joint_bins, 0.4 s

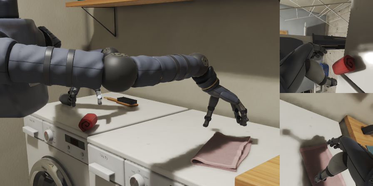R joints 82 -4 -86 49 -121 58 -137, 689 106 78, -2 5 -100, 96 29 -1, 96, tips 15 -12 123, 21 106 124, 4 107 125, -13 107 122, -28 104 102. L joints -44 64 42 132 124 -109 -145, 198 304 101, 12 -58 -81, 98 20 0, 84, tips 15 3 124, 21 -96 125, 4 -96 125, -12 -97 122, -27 -96 107. Torso joints 681. Camera 519 -1024 405, -8 98 -20, 100 8 -3

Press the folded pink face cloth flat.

116 101 130 67 136 99 97 255 128 128 128 128 128 128 128 128 128 128 128 128 128 128 128 128 128 128 128 128 128 128 223 128 128 128 128 128 128 128 128 128 128 128 128 128 128 128 128
